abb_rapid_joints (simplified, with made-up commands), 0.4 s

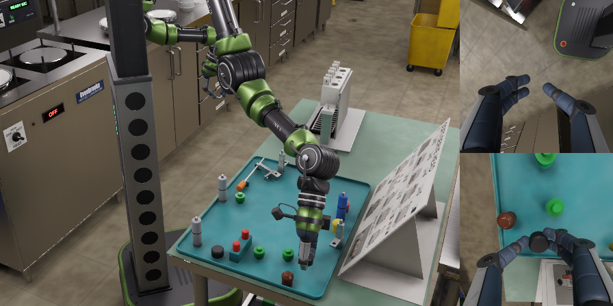R joints 77 28 52 -32 -56 -122, 164 -804 949, 1 2 -100, 55 84 3, 22, tips 0 -18 145, 12 19 147, -12 22 147. L joints 2 -27 109 0 -110 0, 249 226 911, 19 1 -98, -98 -4 -19, 20, tips 0 19 145, 12 -18 147, -12 -18 147. Torso joints 841. Base. Camera -266 -1610 1772, 25 82 -51, 96 -29 0
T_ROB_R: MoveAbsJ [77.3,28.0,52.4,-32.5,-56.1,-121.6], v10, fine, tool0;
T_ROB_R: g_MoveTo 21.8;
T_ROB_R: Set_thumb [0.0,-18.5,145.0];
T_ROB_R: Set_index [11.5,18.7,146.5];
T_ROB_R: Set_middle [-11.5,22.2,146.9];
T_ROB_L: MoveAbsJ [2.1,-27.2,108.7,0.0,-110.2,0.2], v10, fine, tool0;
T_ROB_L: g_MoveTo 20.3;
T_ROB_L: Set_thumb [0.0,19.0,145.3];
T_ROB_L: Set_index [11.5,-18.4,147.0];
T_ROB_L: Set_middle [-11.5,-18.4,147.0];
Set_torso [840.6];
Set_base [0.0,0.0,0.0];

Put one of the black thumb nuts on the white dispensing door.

T_ROB_R: MoveAbsJ [77.3,27.9,53.1,-32.2,-56.7,-122.1], v10, fine, tool0;
T_ROB_R: g_MoveTo 7.0;
T_ROB_R: Set_thumb [0.0,-8.7,141.7];
T_ROB_R: Set_index [11.5,11.6,144.1];
T_ROB_R: Set_middle [-11.5,13.0,144.6];
T_ROB_L: g_MoveTo 20.8;
T_ROB_L: Set_thumb [0.0,19.2,145.3];
T_ROB_L: Set_index [11.5,-18.3,147.0];
T_ROB_L: Set_middle [-11.5,-18.3,147.0];
Set_base [-0.1,-0.1,0.0];
